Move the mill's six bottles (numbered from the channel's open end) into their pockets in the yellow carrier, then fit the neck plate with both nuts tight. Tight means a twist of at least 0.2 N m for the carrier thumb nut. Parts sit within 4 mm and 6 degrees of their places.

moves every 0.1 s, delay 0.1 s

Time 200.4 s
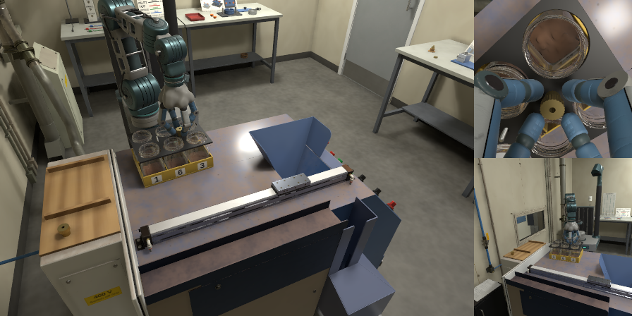C538 R452640468499600500572500431034t500473657i526500657m500526658r474500657e401562517

R500500500500441500500
R500500500500441500500
R500500500500441500500m500501500
R500500500500441500500
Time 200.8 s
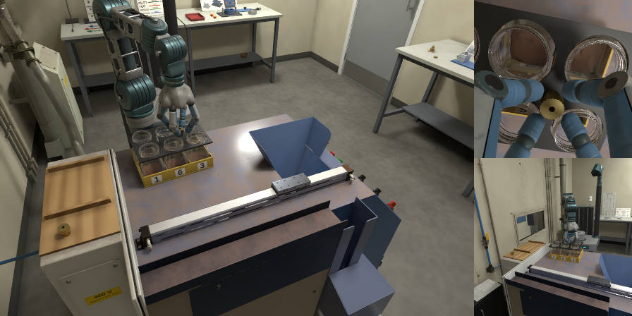C538 R452640468499600500600501500034t500473657i526500657m500526658r474500657e400562515

R500500500500441500500
R500500500500441500500
R500500500500442500500
R500500500500442500500
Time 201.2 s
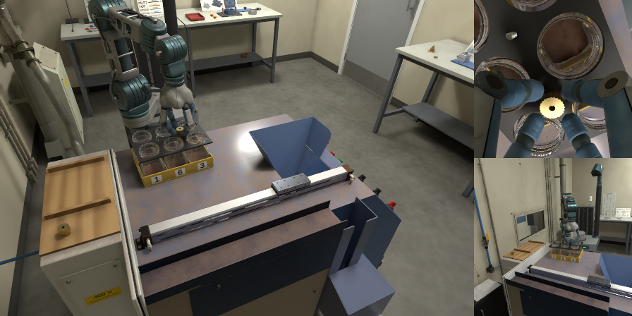C538 R452640468500600500565500576035t500473657i526500657m500527658r474500657e398561513

R500500500501441500500t500506500i494500500m500494500r505500500
R500501500501441500500t500512500i488500500m500488500r511500500
R500502500500445500500t500505500i496500500m500496500r504500500
R500501500499465499500t500505497i490500496m500491496r509500496
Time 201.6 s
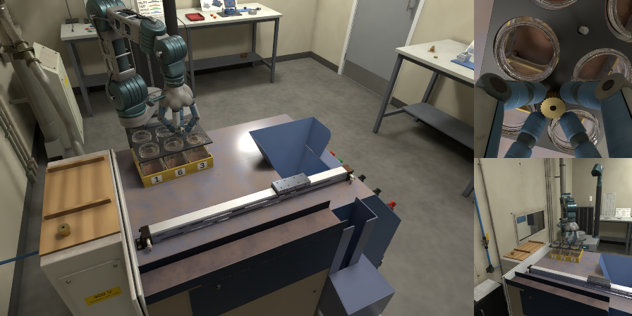C538 R452640468499600501474499597021t500480658i521500658m500520658r480500658e397561511

Rt500512492i479500487m500481488r519500489
R500500500500498500500t500519488i470500480m500472481r528500482
Rt500513493i478500487m500481489r519500489
Rt500511494i481500489m500483490r517500490
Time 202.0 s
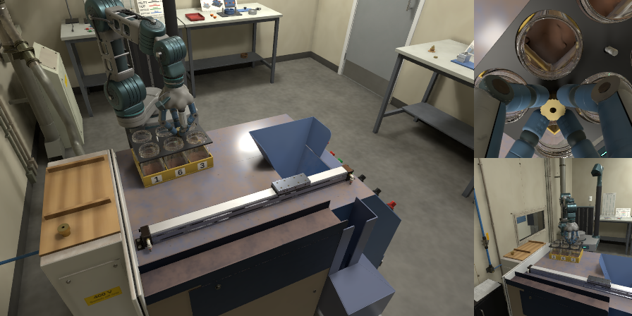C538 R452640468500600500454500589018t500481656i519500657m500518656r482500656e396561511

R500499501500514500500
R500499501500537500500
R500499500500553500500t500512494i479500488m500481490r519500490
R500499500500558500500t500514493i476500486m500478488r521500488
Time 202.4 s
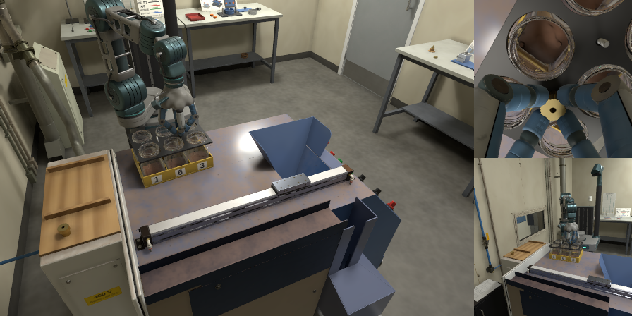C538 R452640468500600500477500597019t500481656i519500657m500518656r482500656e396561511

R500499501500559500500t500516491i473500483m500476485r524500485
R500499501500559500500t500517490i472500482m500474484r526500484e501500501
R500499501500559500500
R500499501500559500500t500517491
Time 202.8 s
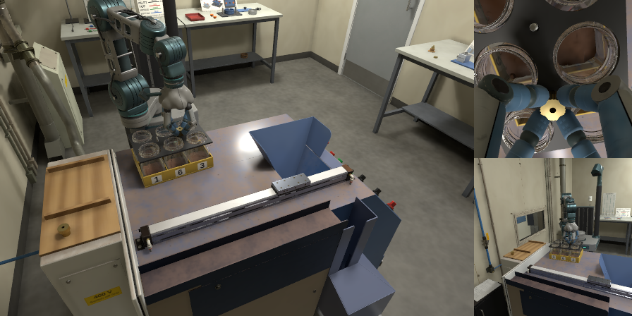C538 R452641468500600500559500581018t500481656i519500656m500518656r482500656e397561512

R500499501500559500500
R500499501500559500500
R500499501500559500500
R501498501500559500500
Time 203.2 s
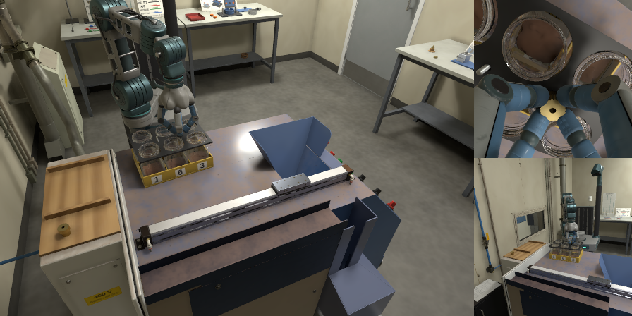C538 R452641468500600500600500507018t500481655i519500656m500518656r482500656e398561514

R501498501501559500500
R500499501501559500500
R500499501500546500500
R501498501500523500500
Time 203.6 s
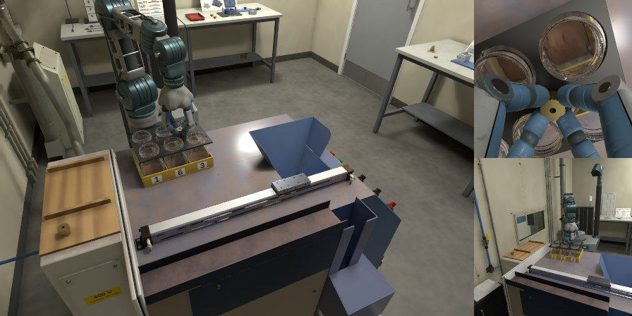C538 R452641468500600500569500428018t500481655i519500656m500518656r482500656e401562517

hold
hold
hold
R501498501500514500500
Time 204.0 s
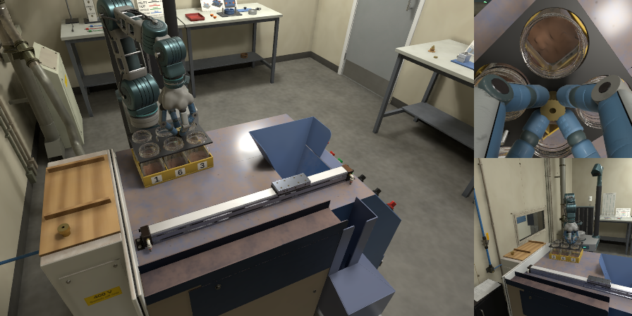C538 R452641468500600500553500415018t500481656i518500656m500518656r482500656e402562518

R501498501500529500500
R501498501500535500500
R501498501500535500500
R501498501500535500500
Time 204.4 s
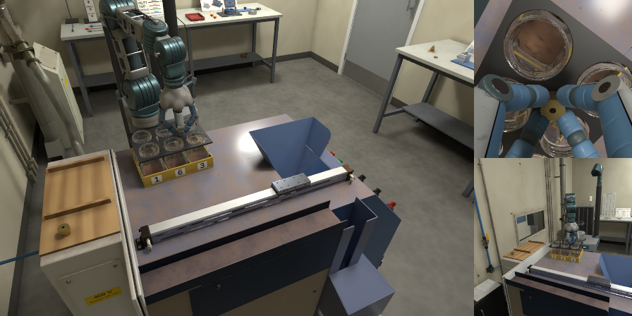C538 R452641468500600500522500402018t500481655i519500656m500518656r482500656e404562519

R501498501500535500500
R501498501500536500500
R501498501500536500500
R501498501499536500500
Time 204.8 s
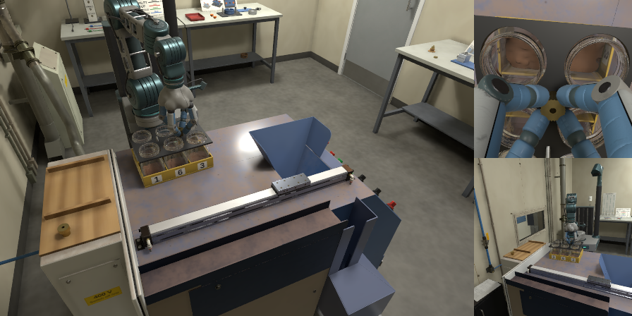C538 R452641468500600500471500404018t500481655i519500656m500518656r482500656e406563522

R501499501499535500500e504500504
R500500501500487500500t500516492i472499482r526499484
R500500500i472499482r526499484
Ri472499482r526499484
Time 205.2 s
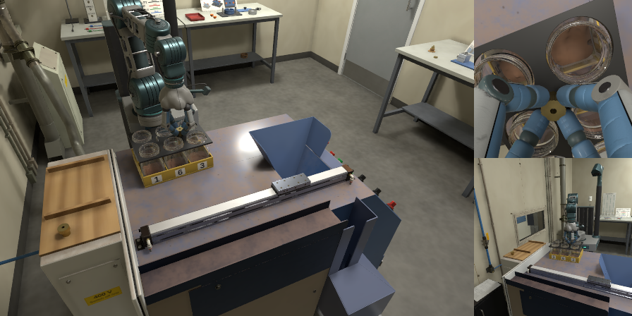C538 R452641468500600500448500415018t500482655i518500656m500519656r481500656e407562523

hold
hold
R500499500500507500500
R500499500500514500500
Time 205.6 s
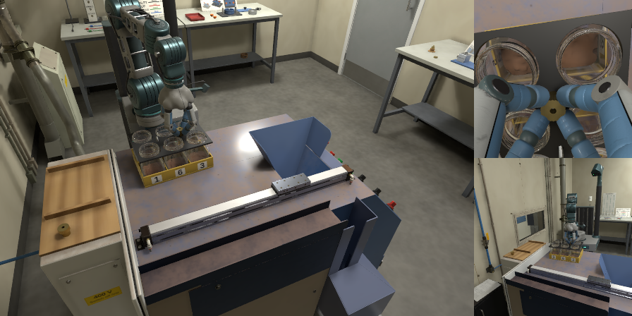C538 R452641468500600500457500410018t500482655i518500656m500519656r482500656e407562522

R500500500500511500500
Rt500513493i475499484m500476486r524499486
Rt500515492i472499482m500473484r526499484
Ri472499482r526499484
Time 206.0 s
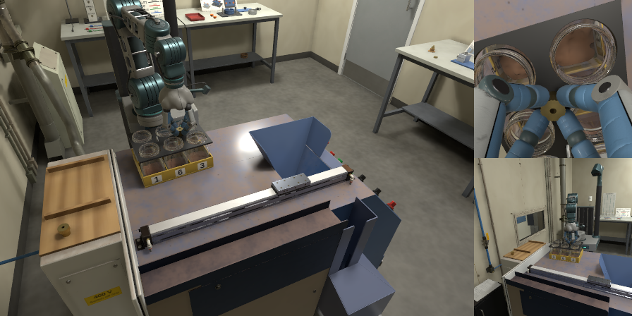C538 R452641468500600500446500416018t500482656i518500656m500519656r481500656e408562523

Ri472499482r526499484
R500499500500502500500i472499482r526499484
R500499500500505500500i472499482r526499484
R500500500500506500500i472499482r526499484
Ri472499482r527499484
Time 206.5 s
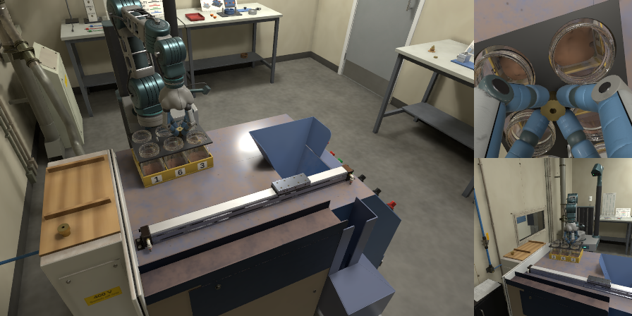C538 R452641468500600500443500418018t500482656i519500656m500519656r481500656e408562523

Ri472499482r527499484
Ri472499482r527499484
Ri472499481r527499483
Rt500512494i478499487m500479488r521499488
Rt500504499i492500497m500493497r507500497
Rt500499500i501500500m500501500r499500500
Rt500497500i503500500m500503500r497500500
R500500500t500495500i505500500m500505500r495500500
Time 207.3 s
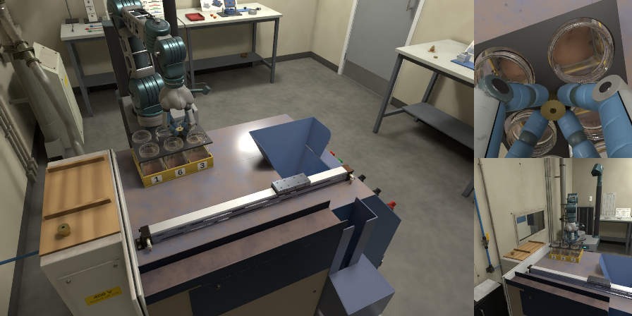C538 R452641468500600500442500419022t500480656i520500657m500521657r479500657e408562523

Rt500492500i508500500m500508500r492500500
Rt500493501r493500501
Ri506500501m500506501
R500500500t500496501i507500501m500506501r495500501
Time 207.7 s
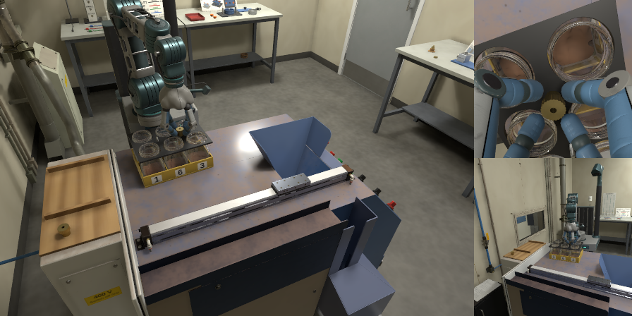C538 R452640468500600500441500419034t500473656i526500656m500526656r474500656e408562523

R500495500i507500502m500506502r494500502
R499488499t500496502i508500502m500507502
R496480493500496500500t500498501i503500501m500502501r497500501
R491475484498492500500t500494500i505500500m500506500r494500500
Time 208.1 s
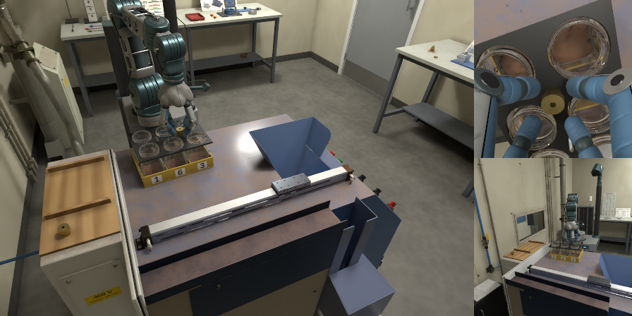C538 R452637467500600500442500419045t500469658i533500658m500532658r468500658e408563523

R483482471497485500500t500492499i507500499m500507499r492500499
R477493459496478501500m500506500
R474498453495475502500
R473499453494475502500i501500500
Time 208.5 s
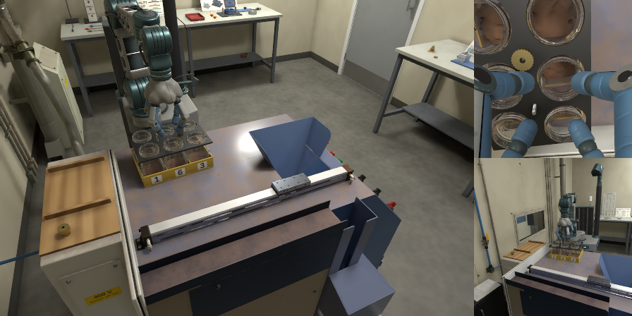C538 R443630451500600495469495405059t500461657i539500657m500539658r461500657e406561516

R473499454494476503500m500501500
R473499453494476503500
R473500452494475503500
R472501453494475504500
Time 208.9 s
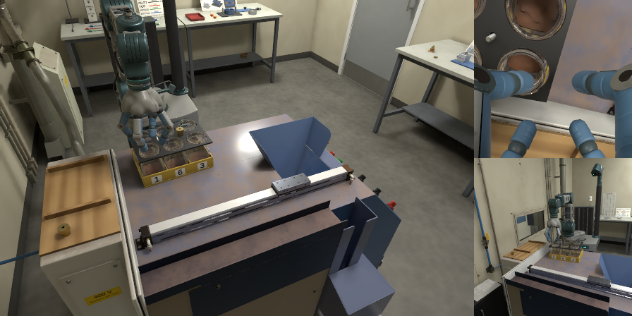C538 R433630434500599488500488401060t500460657i540500657m500539658r460500657e406561509

R472502453495475504500
R473503453496474505500
R472504453497474505500
R472505453498474505500
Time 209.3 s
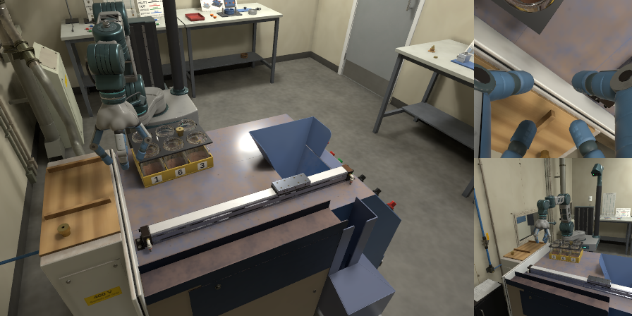C538 R421631414499598483538484409060t500460657i540500657m500540658r460500657e405562497

R472506453498474505500
R472507453498474505500
R471508454499474505500
R472508454499474505500
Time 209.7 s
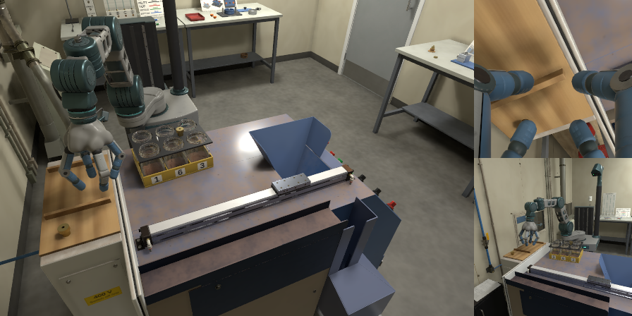C538 R409633394499598481570487430060t500460657i540500657m500540658r460500657e403568480

R474508457499476505500
R478507462499479504500
R485505473499485503500
R490503483499491502500
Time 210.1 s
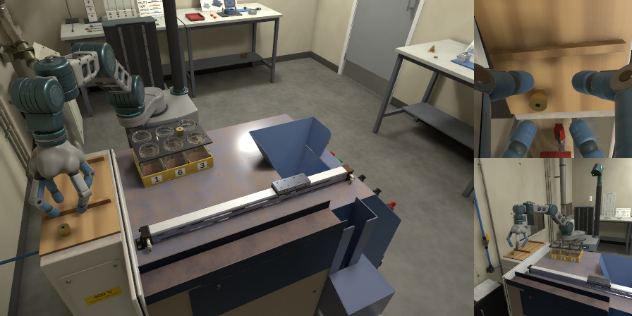C538 R399636377500598482590492457060t500460657i539500657m500540658r460500657e399581462

R496501492499496501500
hold
hold
hold
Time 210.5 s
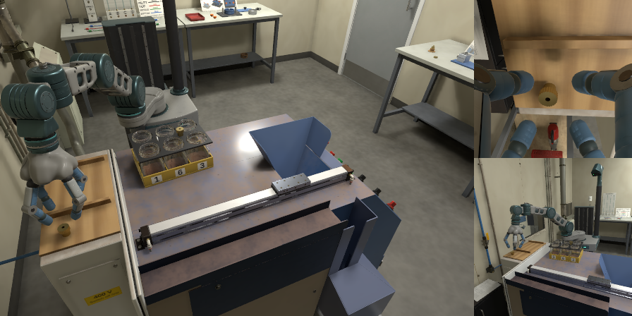C538 R397637374499598481592493462060t500460657i539500657m500540658r460500657e399586457

hold
hold
R500504495t500509500i496500500m500495500r504500500
R500510489
R500517486t500504500i496500500m500495500r504500500
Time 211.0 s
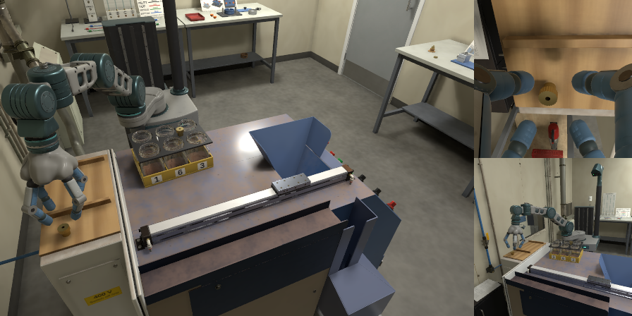C538 R397637373499598481592493462057t500463657i539500657m500539658r461500657e399587457

R501521488t500502500i496500500m500495500r504500500
R500519493i496500500m500495500r504500500
R500515497i496500500m500497500r504500500
R500508499t500502500m500497499
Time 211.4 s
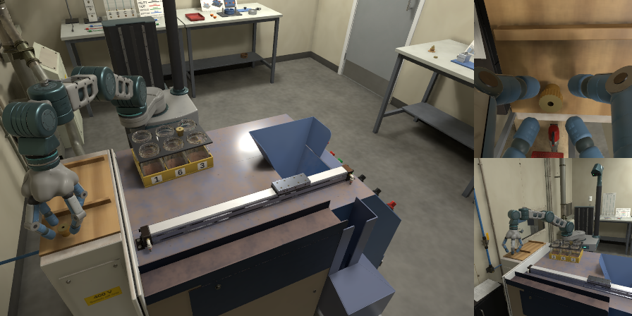C538 R397646369499598481592493462044t500469657i533500657m500531658r467500657e399594452

Rt500505499i493500498m500492497r507500498
Rt500501500i498500500m500497500r502500500
Rt500503499i494500498m500494498r506500498
Rt500509501i493500501m500493501r507500501
